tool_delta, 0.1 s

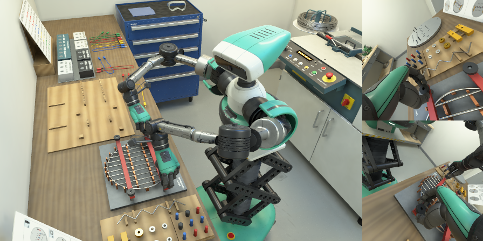R -155 901 1047, -1 100 -1, 65 0 -76, 24, tips 15 28 124, 24 67 125, 6 67 125, -10 41 62, -21 40 55. L -52 900 744, 0 100 0, -44 0 90, 22, tips 16 -29 124, 24 -66 124, 6 -66 124, -10 -40 62, -21 -40 55. Base. Camera 965, 1 63 78, 100 -1 0

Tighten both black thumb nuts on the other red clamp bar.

R500501499500500535485t501509498i499494499m500496499r500500497l500500498 L499499499500500535485t501487496i499505499m500505498r500500497l501500499 B500500500
